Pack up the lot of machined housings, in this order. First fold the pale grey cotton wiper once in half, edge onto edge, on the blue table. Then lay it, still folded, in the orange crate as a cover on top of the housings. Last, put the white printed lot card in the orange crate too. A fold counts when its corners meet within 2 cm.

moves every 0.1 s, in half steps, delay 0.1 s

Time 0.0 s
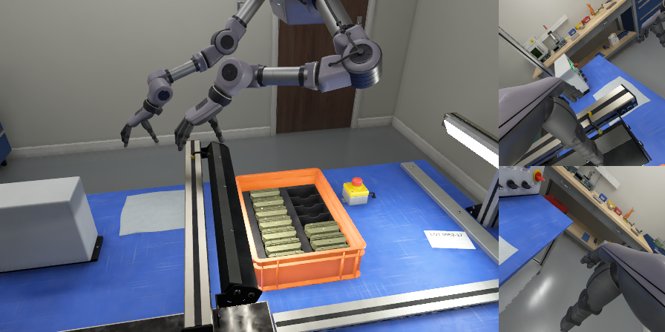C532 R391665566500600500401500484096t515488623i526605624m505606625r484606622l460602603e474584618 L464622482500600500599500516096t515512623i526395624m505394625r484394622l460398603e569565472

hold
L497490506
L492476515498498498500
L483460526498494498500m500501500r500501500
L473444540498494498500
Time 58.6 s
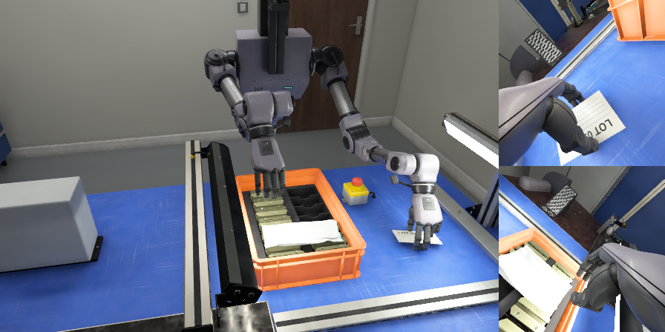C532 R514639446498600499526500403029t515525624i522569625m505569625r487569621l467570610e503636535 L624695458500600498509502600071t515496624i524410625m505411625r489460566l473463560e601662557

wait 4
L499504502t500498500
L498504506t500494500i500502500m500502500r500500499l500500499
L500504506t500490500i500504500m500504499r500500497l500500497
L500504506t500492500
L500504506t501490500i500504500m500505500r500500497l500500497
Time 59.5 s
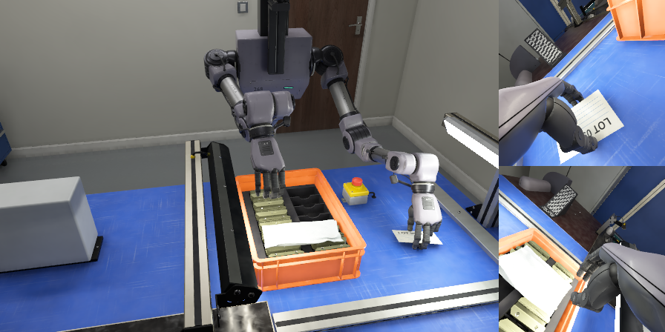C532 R514639446498600499526500403029t515525624i522569625m505569625r487569621l467570610e503636535 L624695459500600498509502600064t515493624i524413625m505413625r489460564l473462558e601663558

L500504506t500493500i500504500r500500497l500500498
Lt501491500i500505500m500504500l500500498
L499504502500500500500t500492500i500504500m500504500r500500497l500500498
L499504502t500491500i500504500m500504500l500500498
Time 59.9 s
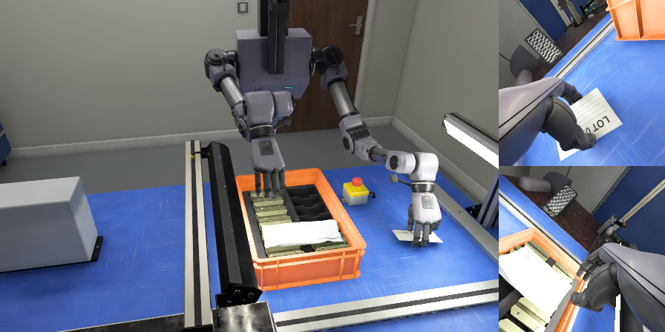C532 R514639446498600499526500403029t515525624i522569625m505569625r487569621l467570610e503636535 L624695460500600498509502600055t515488624i524417625m505418625r489460561l473462555e602664558

L499502502t500493500r500499497l500499498
L499500502t501492500i500505500m500502500
L500498500t501491499i500506500m500503500l500499499
L498494499t501491499r500499499l500499499
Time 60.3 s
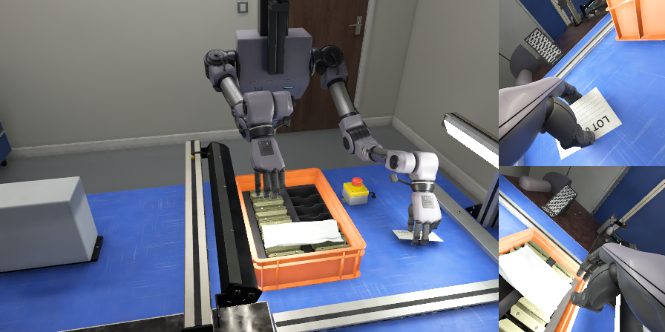C532 R514640446498600499526500403029t515525624i522569625m505569625r487569621l467570610e503636535 L624695460500600498509502600048t515484625i524419625m505422625r488459558l473462553e602664559

L498490499t501492499i500506500m500503500r500499499
L500488500t500493499i500506499m500504499r500499499l500499499
L500486500t500494499i500506499m500504499r500499499l500499499
L500484500i500504500m500504500
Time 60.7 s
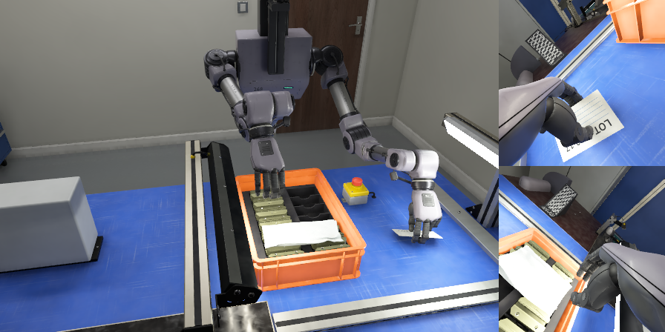C532 R514640446498600499526500403029t515525624i522569625m505569625r487569621l467570610e503636535 L624693460500600498509502600034t516475623i523426625m505426624r488457556l472460552e602663558

L500486500t500499500
L500488500t499505501i500499500m500499501r500503510l501502508
L500488500t499501501i500502500m500502500
L500490500t500497501i499506500m500505500
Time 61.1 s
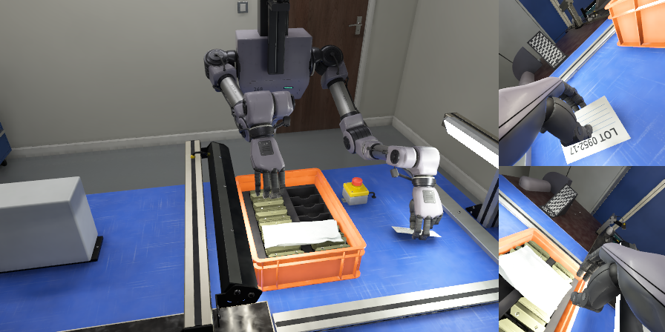C532 R514639446498600499526500403029t515525624i522569625m505569625r487569621l467570610e503636535 L624690460500600498509502600032t515475624i523428625m505428625r489459561l473462556e602663558

L500492500t500492500i499509500m500509500
L500494500t500491500i499510500m500510500
Lt500498500i500501500m500501500
Lt501494498i500502499m500502499r500500497l500500498
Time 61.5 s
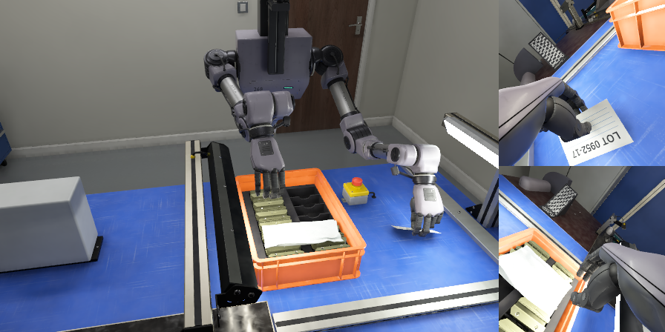C532 R514639446498600499526500403029t515525624i522569625m505569625r487569621l467570610e503636535 L624688460500600498509502600014t515467624i522438625m505438625r489460566l473462559e602662557

Lt500500501i500502500m500502500r500500501l500501500
Lt500498501r500500501l500500501
Li500503501m500504501
Lt500501500i500504500m500499500
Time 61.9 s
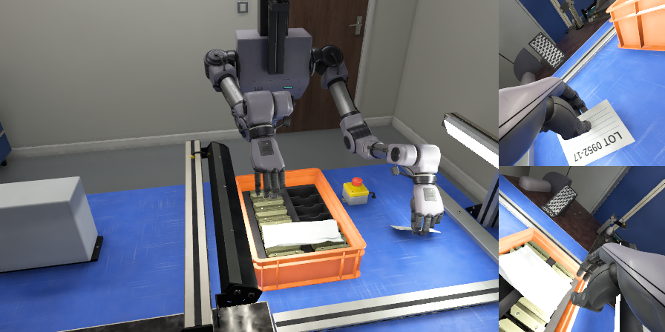C532 R514639446498600499526500403029t515525624i522569625m505569625r487569621l467570610e503636535 L624688460500600498509502600011t515466625i522440625m505439625r489460566l473462559e602662557

Lt500497499i500501499m500501499
Lt501491497i500502498m500503498r500500497l500500498
Lt501490497
Lr500500497l500500497
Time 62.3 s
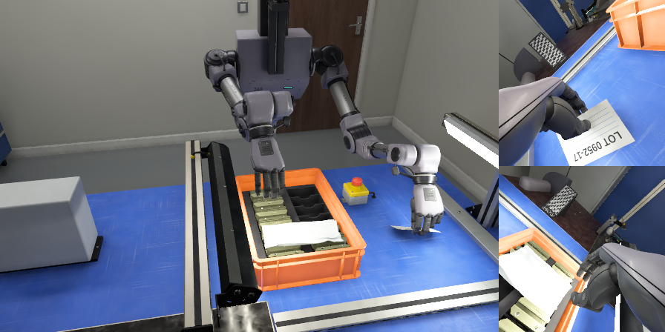C532 R514639446498600499526500403029t515525624i522569625m505569625r487569621l467570610e503636535 L624688460500600498509502600008t515463624i522441625m505440625r489460564l473462559e602662557

Lt500494499i500503500r500500497
Lm500504499r500500497l500500498
Li500504499r500500497l500500498
Lm500504498r500499497l500500498
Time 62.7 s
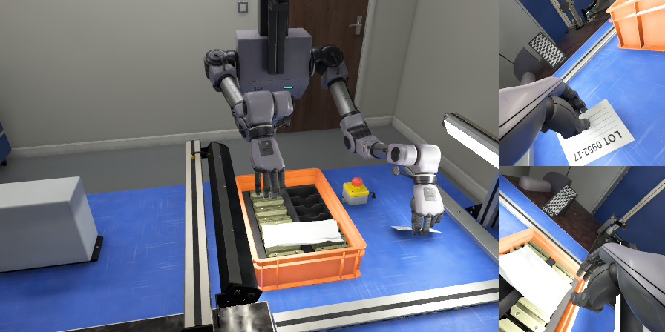C532 R514639446498600499526500403029t515525624i522569625m505569625r487569621l467570610e503636535 L624688460500600498509502600007t515462624i522440625m505440625r489460561l473462556e602662557

hold
Lt501495498r500499497l500499498
hold
L499500502
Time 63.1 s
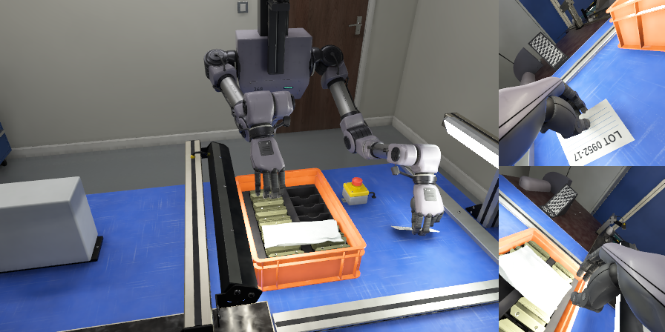C532 R514639446498600499526500403029t515525624i522569625m505569625r487569621l467570610e503636535 L624688460500600498509502600007t515462624i522441625m505440625r488459557l473461554e602662557

L500494506r500499499l500499498
L500486511
L502480512
L502474512m500503499r500499500l500499499
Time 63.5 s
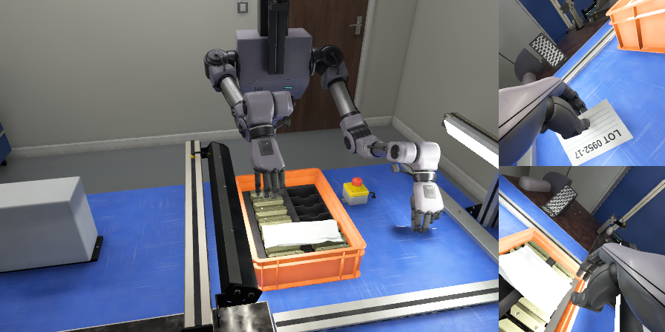C532 R514640446498600499526500403029t515525624i522569625m505569625r487569621l467570610e503636535 L624686461500600498509502600004t515461623i521442624m505441624r488458556l472460551e603663558

L502464512t500496499
L501456513
L502456512
L501462509i500502500m500501500
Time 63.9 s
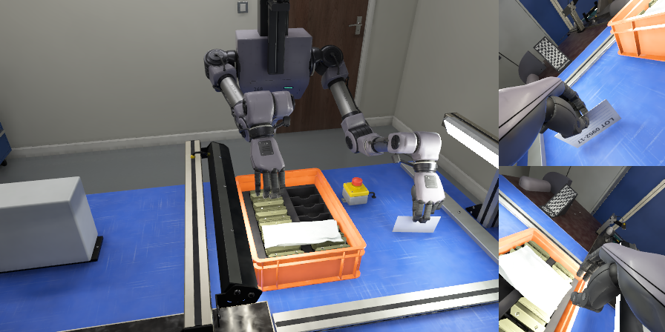C532 R514639446498600499526500403029t515525624i522569625m505569625r487569621l467570610e503636535 L625678464500600498509502600001t515459623i521443624m505443623r488457556l472460551e604663559

L500480504
hold
L500498500t500497499m500502499
hold
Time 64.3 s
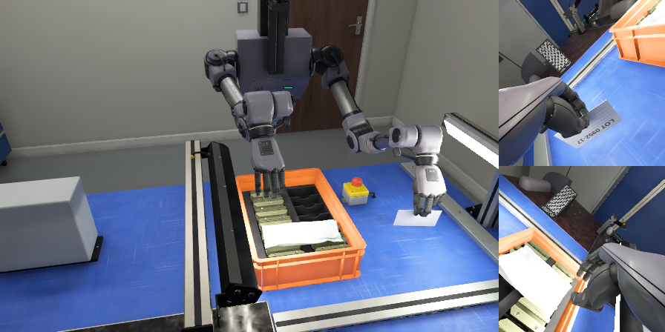C532 R514639446498600499526500403029t515525624i522569625m505569625r487569621l467570610e503636535 L625675465500600498509502600000t515459623i521444624m505444624r488457556l472460551e605662558

hold
Lm500501500
R497492501 L494494498
R493478501 L481484492
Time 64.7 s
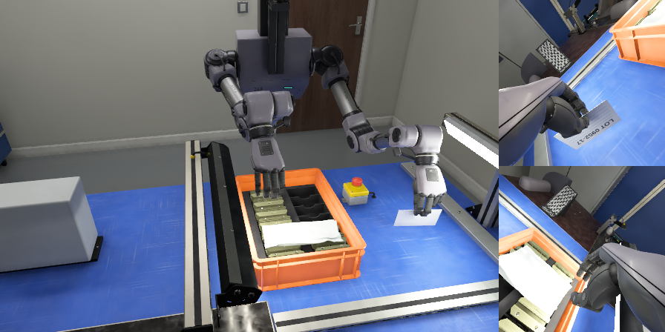C532 R514639446498600499526500403029t515525624i522569625m505569625r487569621l467570610e503636535 L625674465500600498509502600000t515459623i521444624m505444624r488457556l472460551e605662558

R487462499 L462466487502500501500i500502499
R485450500 L444450479
R481442499501500498500 L431438474504500500500
R478442500501498498500 L424434474504500500500
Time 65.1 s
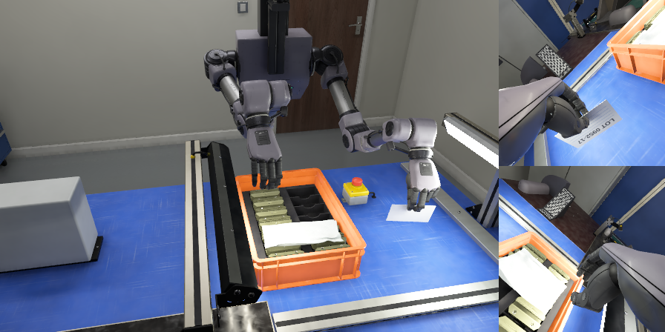C532 R511631446498600499526500404029t515525624i522569625m505569625r487569621l467570610e501632533 L616666462500600499509501600000t515459623i521444624m505444624r488457556l472460551e600659553

R474442500501496498500 L420430474504500500500
R474446500502494496500 L420436474506500500500
R470446501502492494500 L414436472506500500500
R466448499503492493500 L412440471i500501500m500502499
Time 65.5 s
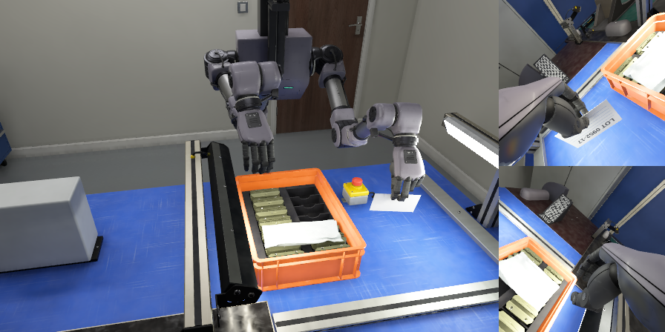C532 R506619446500600500530500404029t515525624i522569625m505569625r487569621l467570610e497625528 L599652456499600503509497600000t515459623i521444624m505444624r488457556l472460551e586650543

R468454500503492493500 L407446473504500500500
R472464500502492494500 L404456476506500500500
R483476500502494496500 L401466477506500500500m500501500
L399480478506500502500
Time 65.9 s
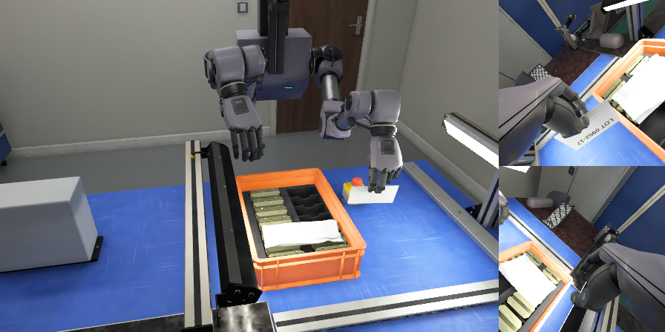C532 R500610446504600502535500406029t515525624i522569625m505569625r487569621l467570610e490618524 L579642451499600507509493599000t515459623i521444624m505445623r488457556l472460551e572638537

L395498481506500502500i500502499
L398516485504500500500
L404530487506500500500
L420540489508500501500
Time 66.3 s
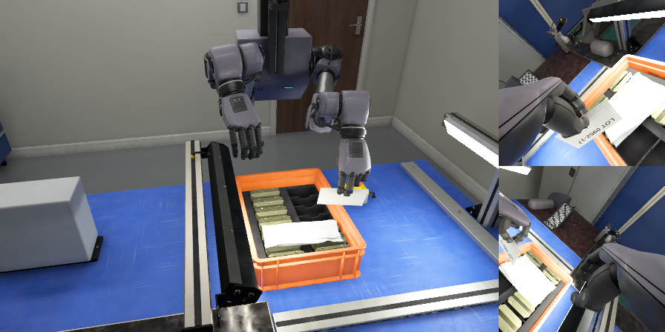C532 R500609446505600502536500407029t515525624i522569625m505569625r487569621l467570610e489617524 L560641447499599511508490599000t515459623i521444624m505444624r488457556l472460551e559630536

L441546491511500500500
L456554491512500498500
L471550492509500499500m500502499
L484538498506500500500
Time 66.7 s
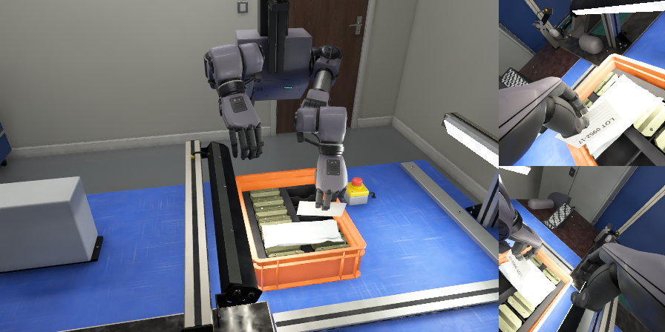C532 R500610446505600502536500407029t515525624i522569625m505569625r487569621l467570610e489617524 L545653446499598520508481598000t515459623i521444624m505444624r488457556l472460551e553626536

L494530500
L496526498
L498520499500500500500
hold
